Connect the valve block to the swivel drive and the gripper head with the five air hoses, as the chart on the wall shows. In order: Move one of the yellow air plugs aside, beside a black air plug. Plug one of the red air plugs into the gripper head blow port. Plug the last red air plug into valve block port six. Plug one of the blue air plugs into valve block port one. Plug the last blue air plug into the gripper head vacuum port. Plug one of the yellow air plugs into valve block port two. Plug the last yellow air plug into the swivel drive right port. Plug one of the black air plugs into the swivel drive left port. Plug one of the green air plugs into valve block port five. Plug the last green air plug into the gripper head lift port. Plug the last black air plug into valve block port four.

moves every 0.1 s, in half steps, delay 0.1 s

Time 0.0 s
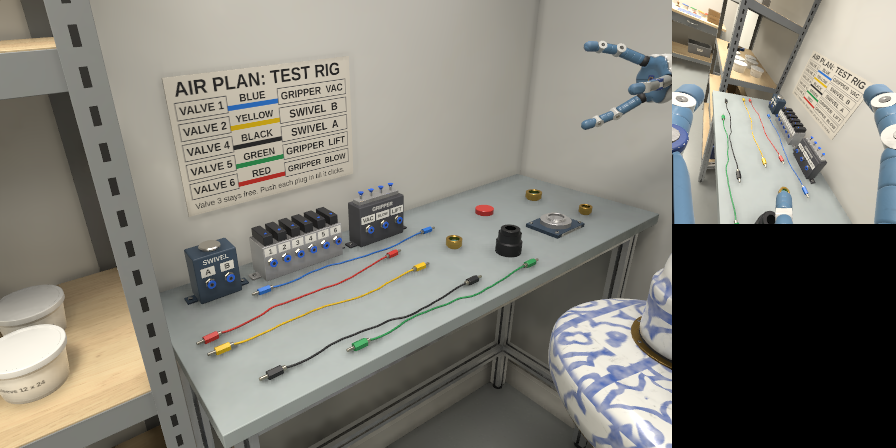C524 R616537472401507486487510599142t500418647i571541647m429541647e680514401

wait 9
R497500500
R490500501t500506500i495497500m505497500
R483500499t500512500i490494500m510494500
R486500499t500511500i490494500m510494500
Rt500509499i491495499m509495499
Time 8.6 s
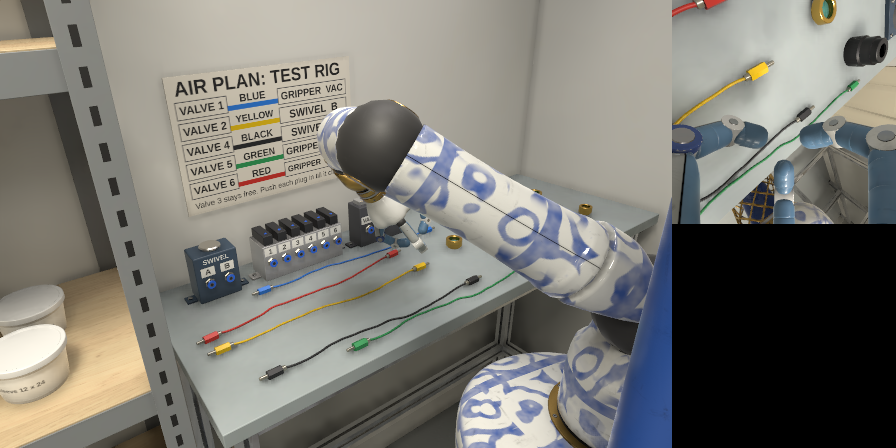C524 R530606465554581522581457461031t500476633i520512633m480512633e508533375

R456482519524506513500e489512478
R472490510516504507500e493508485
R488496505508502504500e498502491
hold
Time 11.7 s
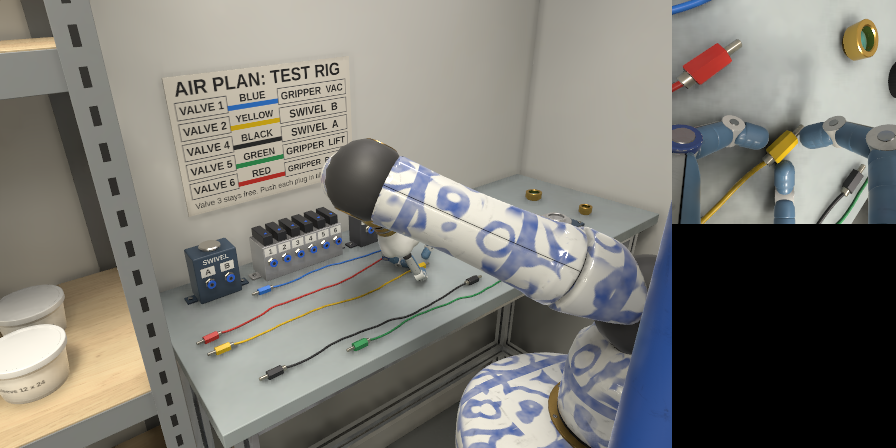C524 R535629479547582533583472452029t500477632i520511633m481512632e504545384

Rt500504500i495497500m504497500
Rt500504500i496497500m504497500
Rm504497500
Rt500502499i495497497m504497498
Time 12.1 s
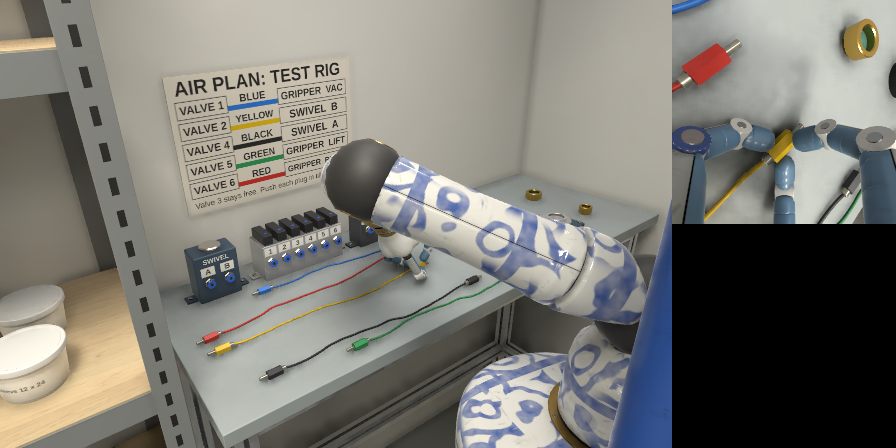C524 R535629479547582533583472451017t500483633i514508633m486509632e504546385

Rt500504497i492496495m507496495
Rt500502498i496498497m503498497
hold
R502500499i500500501m502497498
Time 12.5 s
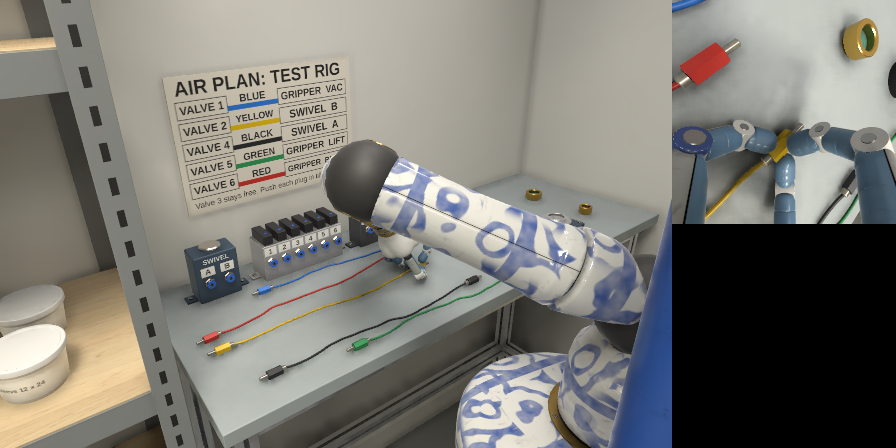C524 R536629479547582533583472452012t500485632i510506630m488508632e504546385

R502492499
R500484500
R496474498t500503499i497498499m504496498
R495466497t500504498i496498498m505496497
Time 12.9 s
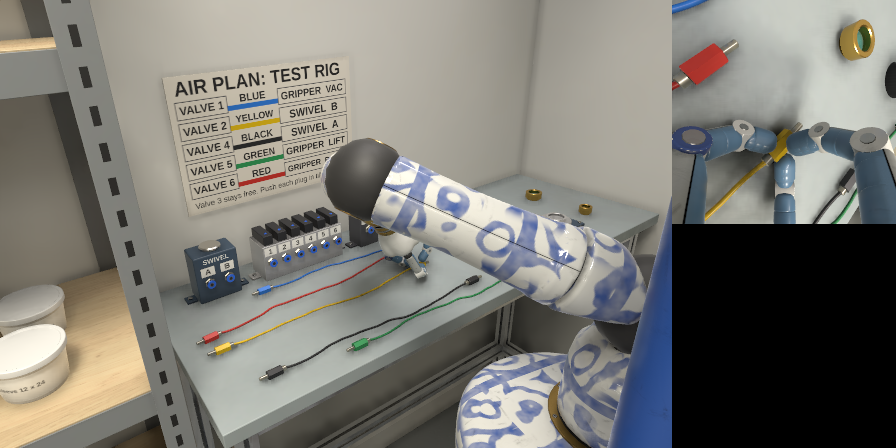C524 R536628479547582533583471452012t500485632i510505631m487508632e504545384

R493462495i495498497m506495496
R492464494t500505497i496498497m507494495
R495478497t500506497
R499492498i497498499m508493494
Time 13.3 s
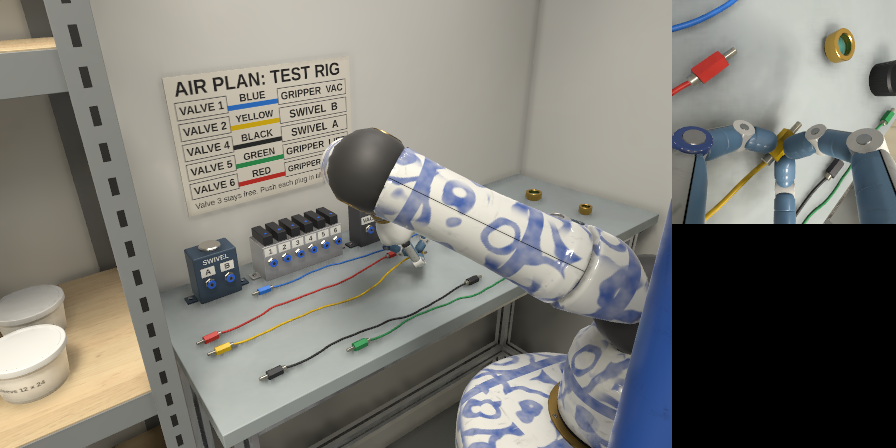C524 R534621478547582533583472452009t500485632i507504629m488508632e505541382

Rt500507496i498499500
Rt500505497i500500501m506493494
Rt500504497i502501502m505494495
R502500496t500503498i504501503m503495496
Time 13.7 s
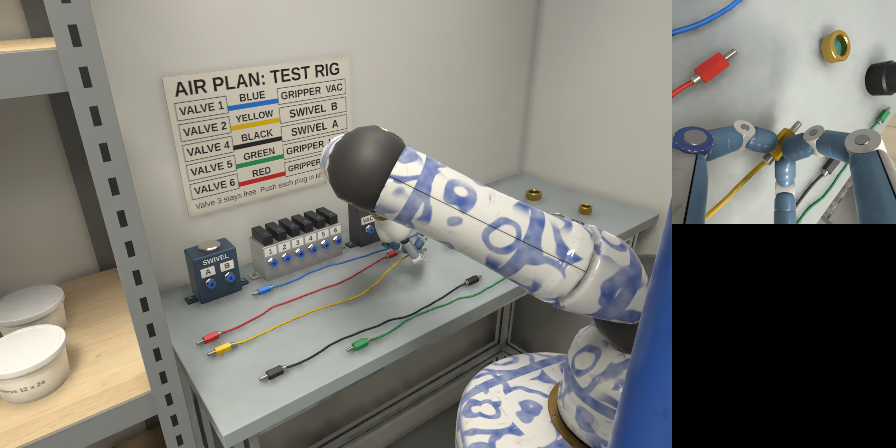C524 R534620478547582533583471452008t500485632i506503628m488508633e505541381

R509502477500494500500t500502499i504502504m502495497
R518504453500486500500i504502503m502496497
R524506435500480500500i502501502
R526510428499478498500
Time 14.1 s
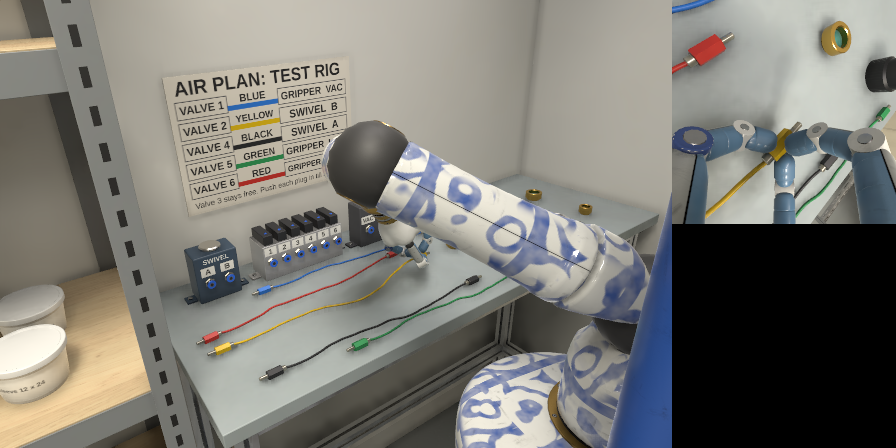C524 R536620473546582535585472456011t500485633i509505632m487508633e506538377

R524520438499482498500t500503498i498499499m503496497
R520530452500490500500
R511534470500496500500t500502499i499500499m503497498
R506528482
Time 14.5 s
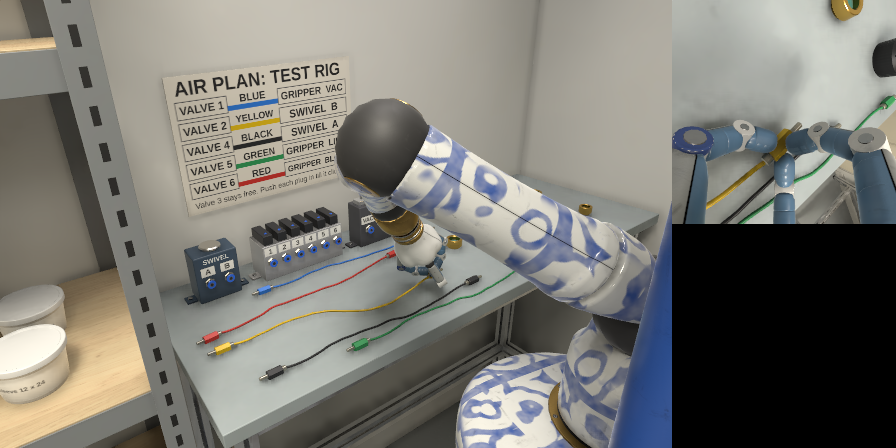C524 R541625461541581541590472466011t500485632i509505632m487508633e508531367

R504518492t500503498i499500499m503496497
hold
Rt500502499m503497498
Rm503498498
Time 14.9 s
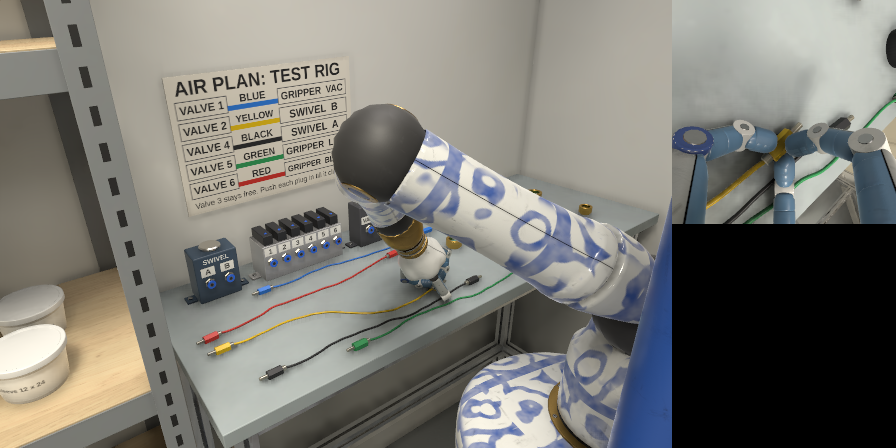C524 R542629458541581541590471467011t500485632i509505631m487508633e507532366

hold
Rt500500499i502501501m501499499
Rt500495500i508504502m496502500
Rt500492500i511506502m492503500
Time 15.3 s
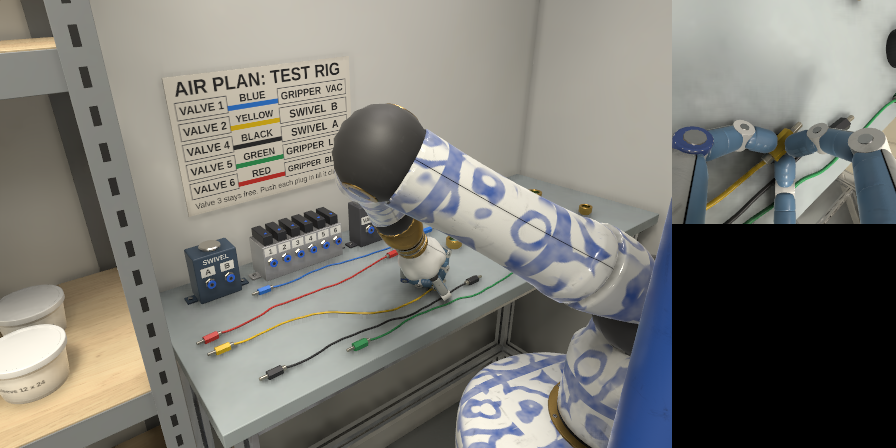C524 R542629459541581541590471467011t500485632i509505631m488508633e507532366

Rt500493500i510506501m492504500
Rt500496500
hold
hold
